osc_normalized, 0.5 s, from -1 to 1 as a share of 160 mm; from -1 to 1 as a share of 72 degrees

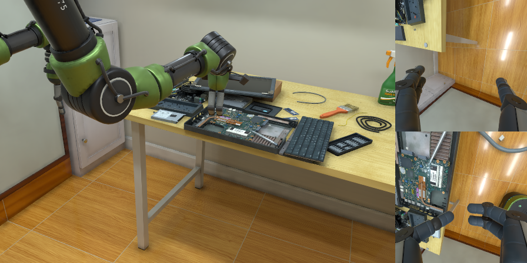R 672 -282 889, 22 7 -97, -92 -30 -23, 22, tips 0 -20 129, 12 18 130, -12 18 130. L 605 221 852, 48 0 -88, -88 0 -48, 126, tips 0 75 145, 12 -74 147, -12 -74 147. Camera -245 -687 1314, 80 41 -45, 47 -88 3

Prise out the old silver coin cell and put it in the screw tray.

[0.000, 0.000, 0.000, 0.000, 0.000, 0.000, 0.65, 0.000, 0.000, 0.000, 0.000, 0.000, 0.000, 0.000, 0.000, 0.000, -0.002, -0.003, -0.308, 0.000, 0.000, 0.000, -1.00, 0.000, 0.000, 0.000, 0.000, 0.000, 0.000, 0.000, 0.000, 0.000]
